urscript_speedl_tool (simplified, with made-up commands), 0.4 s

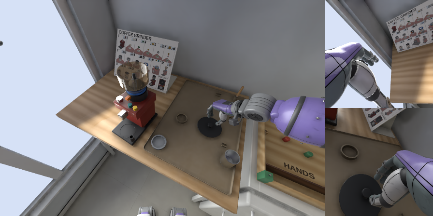R 244 500 338, 0 100 0, -40 0 92, 35, tips 15 22 125, 24 72 126, 6 72 125, -10 40 66. L -441 156 288, 0 99 11, -3 11 -99, 96, tips 15 12 123, 21 -106 124, 4 -106 125, -13 -107 122. Base. Head 1 51. Camera 581, 0 78 63, 100 0 0

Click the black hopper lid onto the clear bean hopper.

right: speedl(in_tool([0.004, -0.001, 0.019, 0.00, 0.00, 0.00]), a=5)
right: rq_move(162)
right: set_thumb([0.000, 0.000, 0.000])
right: set_index([0.000, 0.000, 0.000])
right: set_middle([0.000, 0.000, 0.000])
right: set_ring([0.000, 0.000, 0.000])
left: speedl(in_tool([0.000, 0.000, 0.000, 0.00, 0.00, 0.00]), a=5)
left: rq_move(0)
left: set_thumb([0.000, 0.000, 0.000])
left: set_index([0.000, 0.000, 0.000])
left: set_middle([0.000, 0.000, 0.000])
left: set_ring([0.000, 0.000, 0.000])
set_base([0.000, 0.000, 0.000])
set_head([0.00, 0.00])
